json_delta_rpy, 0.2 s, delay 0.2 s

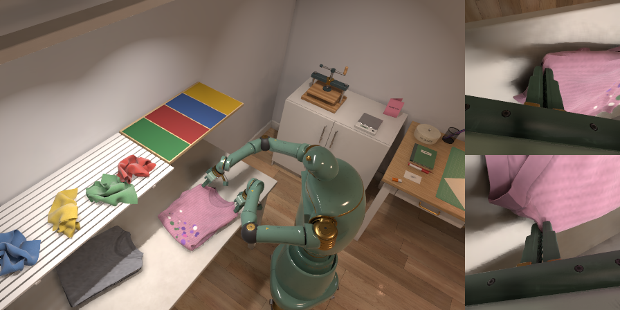R 689 -171 827, 54 11 -84, 38 85 36, 4. L 487 -21 825, 38 11 -92, 68 64 36, 2. Base. Camera 518 1047 2302, 2 -71 -70, -99 -10 8

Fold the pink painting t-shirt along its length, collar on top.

{"right": {"position": {"x": -2.2, "y": -14.1, "z": 2.0}, "rotation": {"roll": -0.4, "pitch": 0.2, "yaw": 1.4}, "grip": 0.01}, "left": {"position": {"x": -7.2, "y": -22.3, "z": 1.2}, "rotation": {"roll": -0.2, "pitch": 0.3, "yaw": 2.4}, "grip": 0.00}}
